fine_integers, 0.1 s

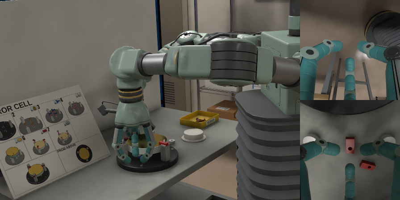R 539 -361 26, 0 0 -100, 93 -37 0, 36, tips 0 -26 133, 22 13 133, -22 13 133. L 534 263 210, 0 0 -100, 0 -100 0, 29, tips 0 23 146, 20 -11 147, -19 -11 147. Base. Camera 491 1294 647, 0 -96 -27, -100 2 -6
53926,-36070,2637,25952,17674,-3,3587,0,-2607,13296,2237,1297,13280,-2237,1301,13264,53356,26295,21044,31399,-6,-39,2925,0,2297,14628,1961,-1110,14675,-1933,-1128,14670,0,0,0

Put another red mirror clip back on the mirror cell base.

53935,-36245,663,26026,17581,-16,3595,0,-2601,13296,2293,1325,13276,-2243,1309,13256,53350,26284,21048,31400,-5,-45,2963,0,2320,14636,1996,-1120,14687,-1967,-1136,14682,-15,-13,2
